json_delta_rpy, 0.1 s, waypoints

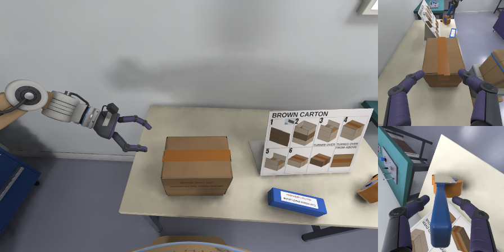R 298 -700 162, 30 -56 -77, -36 68 -64, 46, tips 0 -32 146, 0 31 147. L 416 141 294, 0 -82 -57, -100 0 0, 69, tips 0 43 146, 0 -43 147. Base. Head 0 50. Camera 92 -2 736, 64 0 -77, 0 -100 0

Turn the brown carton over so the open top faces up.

{"right": {"position": {"x": 0.1, "y": 1.0, "z": 1.1}, "rotation": {"roll": -0.3, "pitch": -0.3, "yaw": 0.0}, "grip": 0.42, "thumb": {"thumb_x": 0.0, "thumb_y": -6.0, "thumb_z": 0.0}, "index": {"index_x": 0.0, "index_y": 6.0, "index_z": 0.0}}, "left": {"position": {"x": 0.3, "y": 0.1, "z": -0.2}, "grip": 0.56, "thumb": {"thumb_x": 0.0, "thumb_y": 0.9, "thumb_z": -0.1}, "index": {"index_x": 0.0, "index_y": 0.2, "index_z": 0.2}}}
